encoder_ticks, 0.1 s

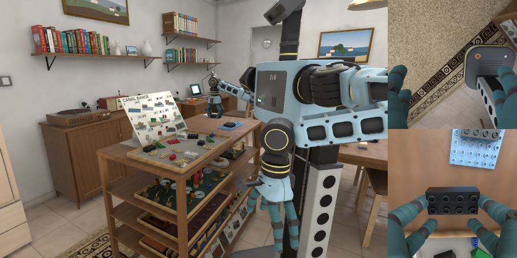R joints -51 39 79 106 -116 111 8, 123 -635 105, 0 1 -100, -70 71 0, 54, tips 18 -34 131, 19 36 132, -19 29 131, -19 -29 131. L joints 74 100 -95 137 -103 74 -52, 283 342 59, 0 0 -100, 0 -100 0, 112, tips 19 66 131, 19 -66 131, -19 -66 131, -19 66 131. Torso joints 730. Base. Camera 544 734 421, -19 -94 -27, -98 20 -2
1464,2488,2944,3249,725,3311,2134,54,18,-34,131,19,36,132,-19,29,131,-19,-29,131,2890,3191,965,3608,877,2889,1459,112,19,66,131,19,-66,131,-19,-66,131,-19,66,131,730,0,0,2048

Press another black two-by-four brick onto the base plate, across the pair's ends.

1434,2409,2988,3234,696,3285,2096,38,18,-30,130,19,29,131,-19,29,131,-19,-29,131,2890,3190,966,3607,876,2889,1460,112,19,66,131,19,-66,131,-19,-66,131,-19,66,131,730,0,0,2048
